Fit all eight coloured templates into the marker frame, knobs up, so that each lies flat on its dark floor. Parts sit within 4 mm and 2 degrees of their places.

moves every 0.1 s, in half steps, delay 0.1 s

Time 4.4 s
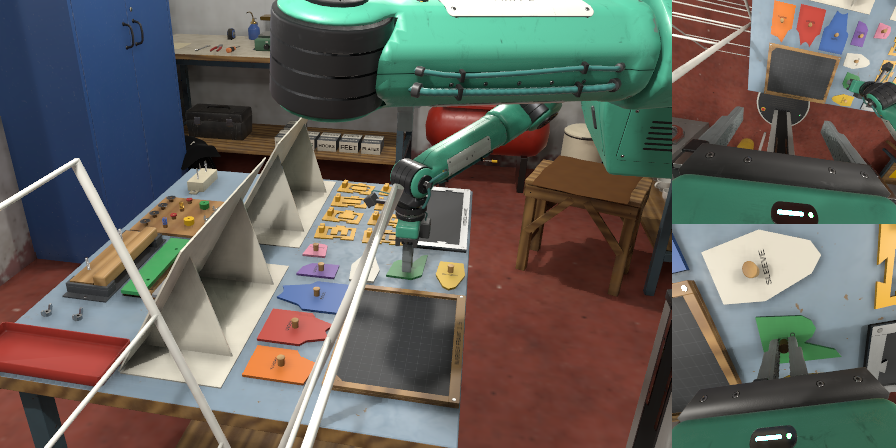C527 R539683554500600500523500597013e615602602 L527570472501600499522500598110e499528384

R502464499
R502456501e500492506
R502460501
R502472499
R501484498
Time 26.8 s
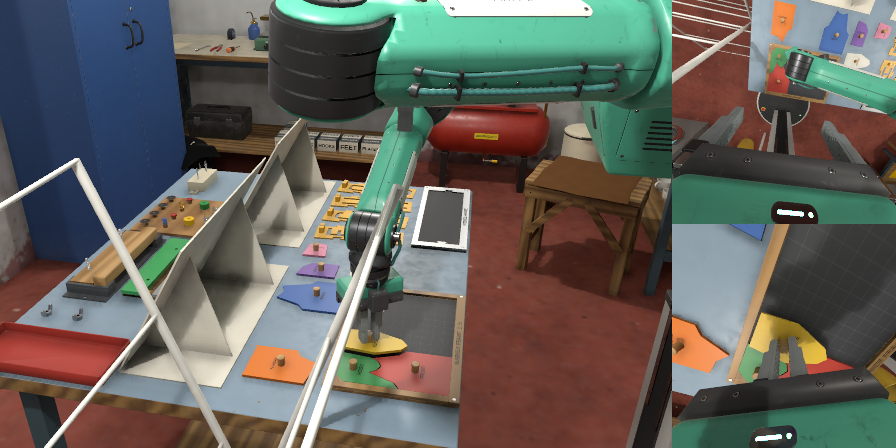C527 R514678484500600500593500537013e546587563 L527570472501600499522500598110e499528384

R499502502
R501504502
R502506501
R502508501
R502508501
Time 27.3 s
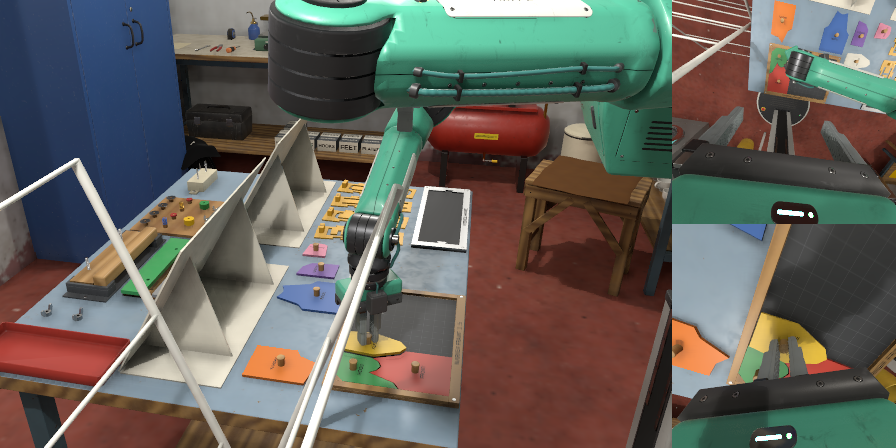C527 R513680484500600500593499536013e546587562 L527570471501600499522500598110e499528384

R502504499
R501500496
R499500496
R499500496
hold
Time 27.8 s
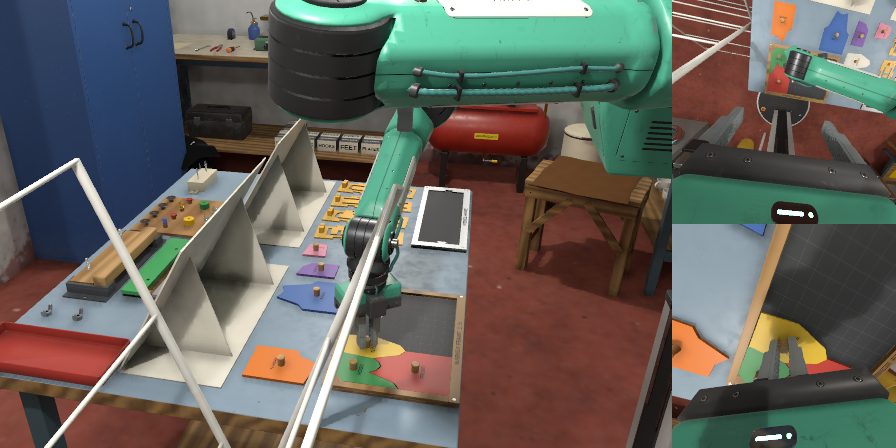C527 R513681483500600500593500536013e546588561 L527570471501600499522500598110e499528384

hold
R502500499500500500523
hold
hold
hold
hold
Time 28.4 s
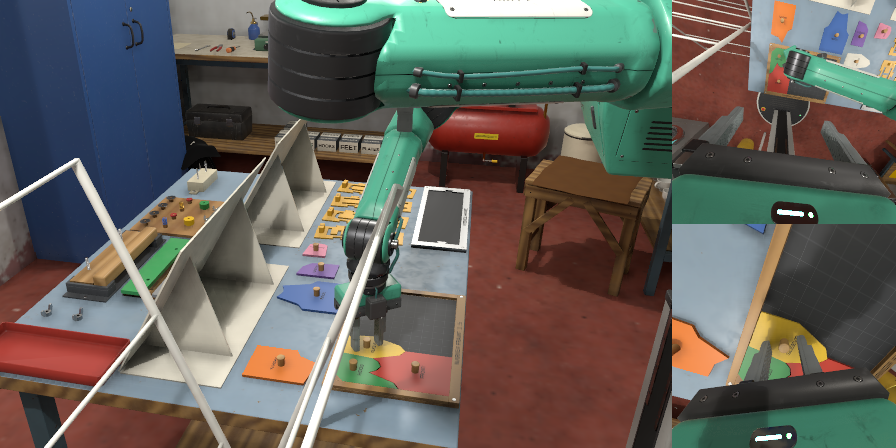C527 R513681483500600501593500537036e546588560 L527570471501600499522500598110e499528384

R501498502
hold
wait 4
R503498503
hold
hold
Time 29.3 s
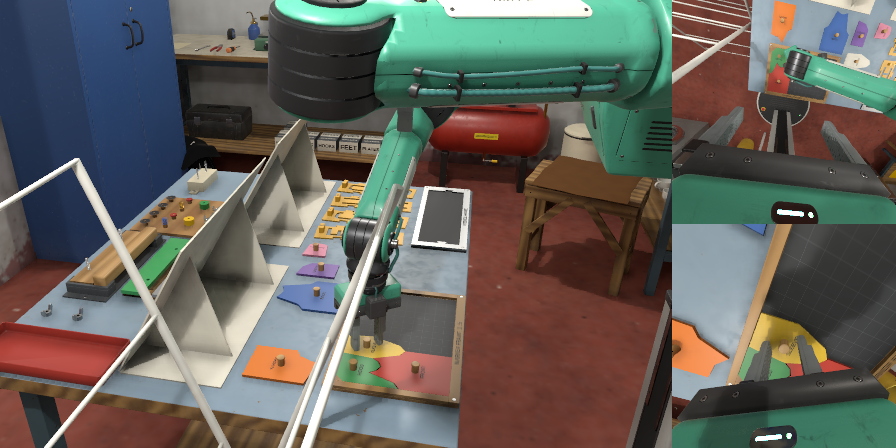C527 R513681483500600501593499536036e546588561 L527570471501600499522500598110e499528384

hold
R502484501
R501468504500498500500
R492456523500494500500
R480454540500488500500
R469466560500484500500
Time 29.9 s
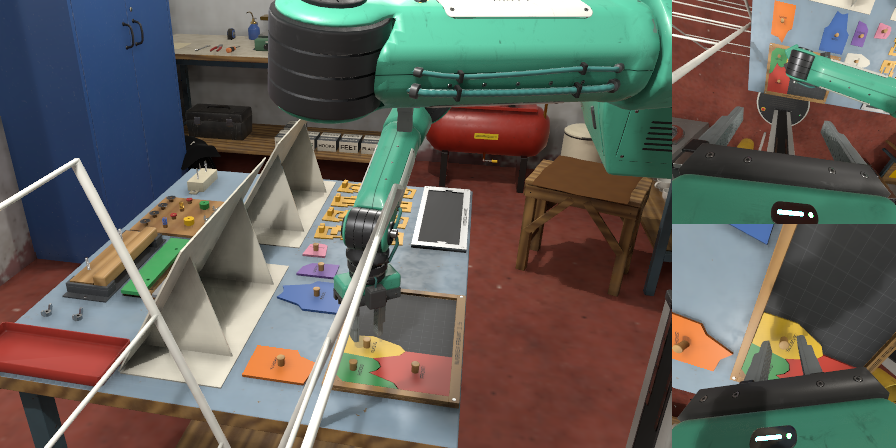C527 R512676485500600501592499538036e545585564 L527570471501600499522500598110e499528384

R462482575500480500500
R457494586500478500500
R456498589498476499500
R454500591500476500500
R454498589500476500500
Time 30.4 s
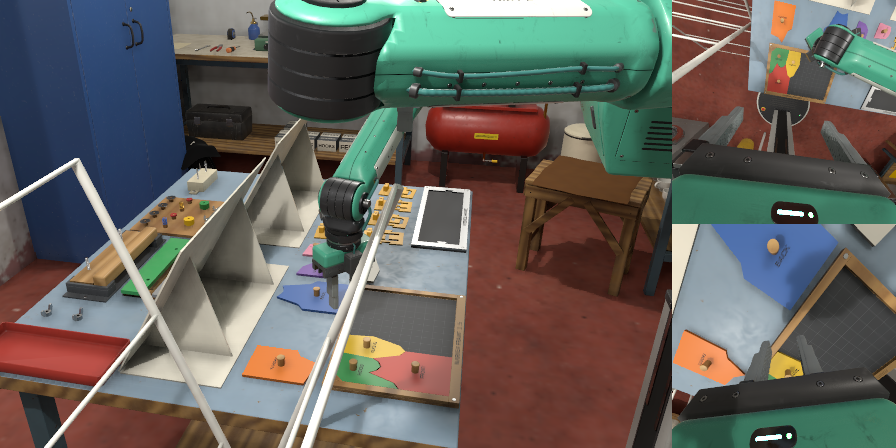C527 R501671506500600500583500555036e546576577 L527570472501600499522500598110e499528384

R455498585500476500500
R460498576499480502500
R471500558499484502500
R483498537500490500500
R493498519
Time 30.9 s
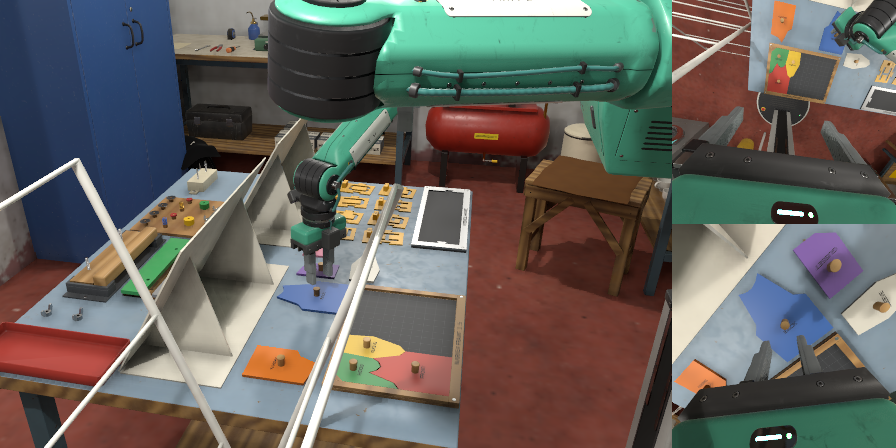C527 R490671526500600500572500570036e549572584 L527570472501600499522500598110e499528384

hold
hold
hold
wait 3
R503498497
hold
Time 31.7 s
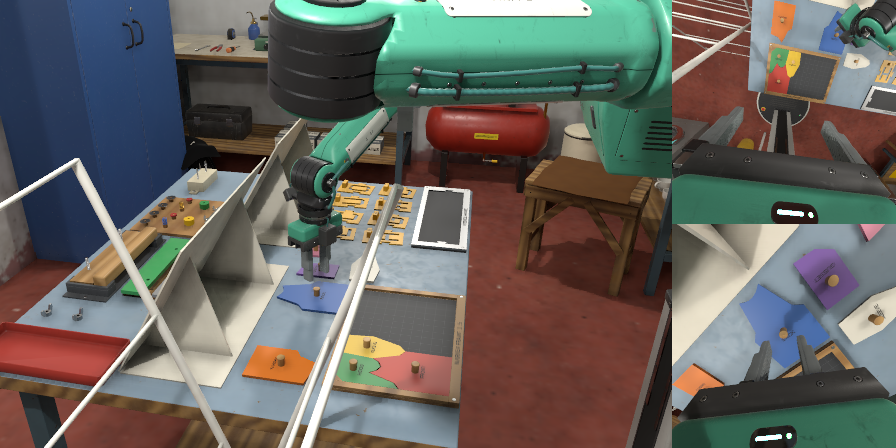C527 R489671529500600500569500572036e549571585 L527570472501600499522500598110e499528384

hold
hold
R500510500
R500524500
R502534501
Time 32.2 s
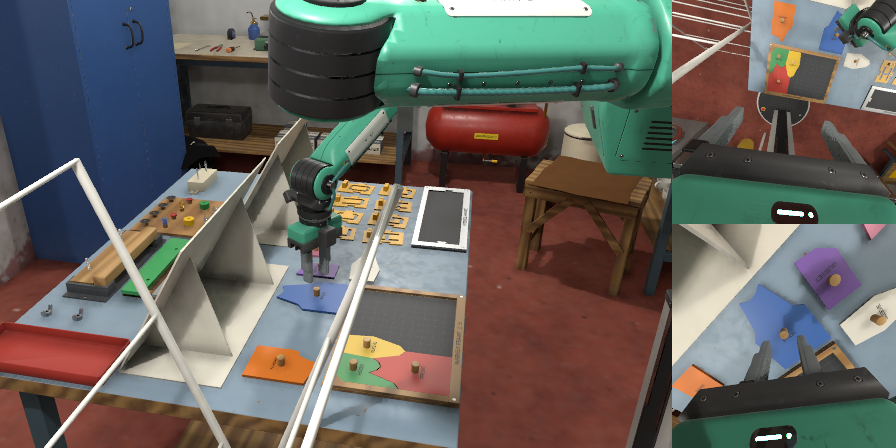C527 R488672529500600500570500572036e549572584 L527570472501600499522500598110e499528384

R502538501
R502534499
R502526499
R502514501
hold
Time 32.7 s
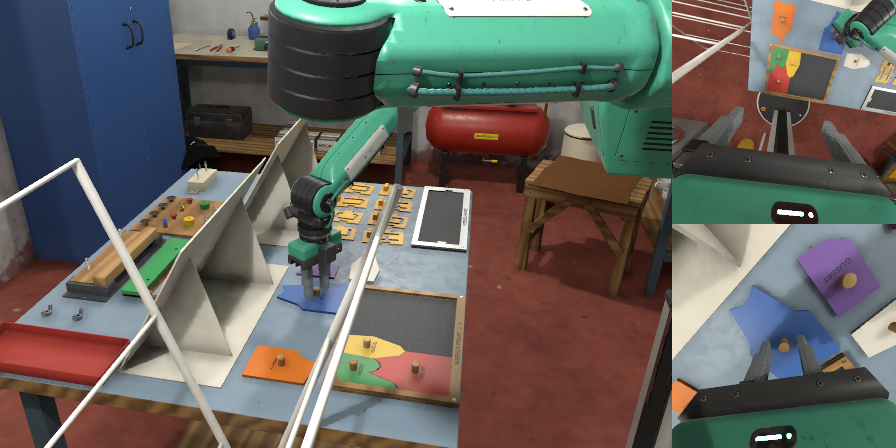C527 R488682529500600500570500572036e549577580 L527570472501600499522500598110e499528384

hold
R502498501502500501464
hold
hold
hold
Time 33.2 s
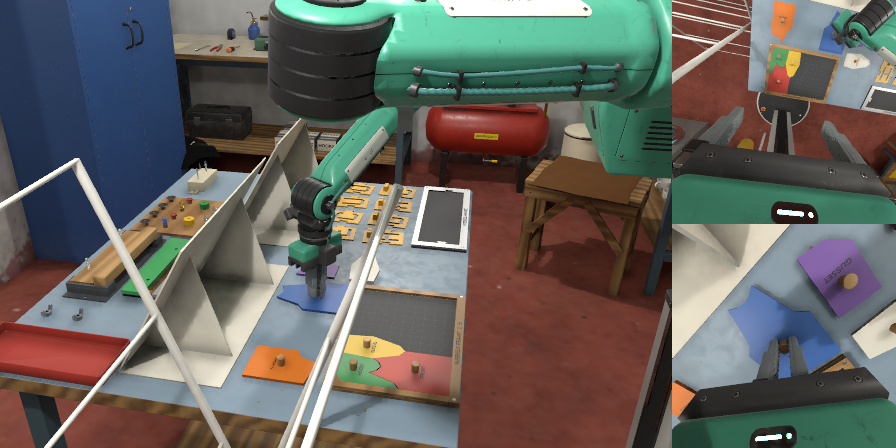C527 R488682529500600501570500572014e549578580 L527570472501600499522500598110e499528384

R502496499
R502488499
R502476501
R502462501
R502454499
R502458499
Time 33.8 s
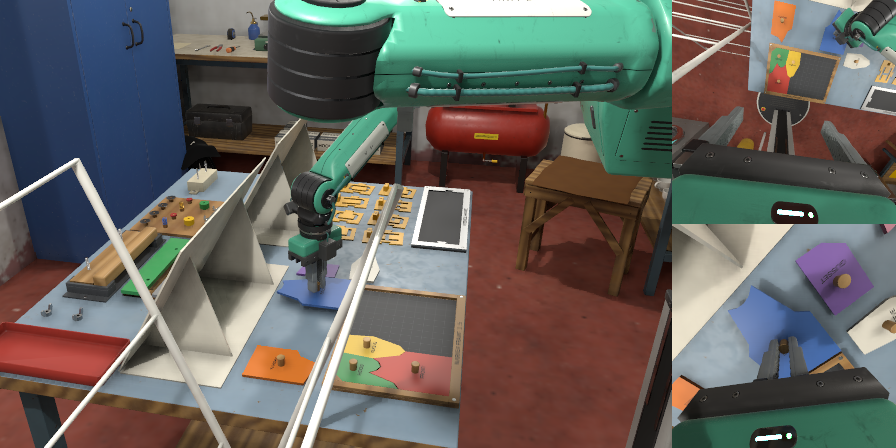C527 R488679529500600501569499572014e549575582 L527570472501600499522500598110e499528384

R502470501
R501484498
R502494499
hold
hold
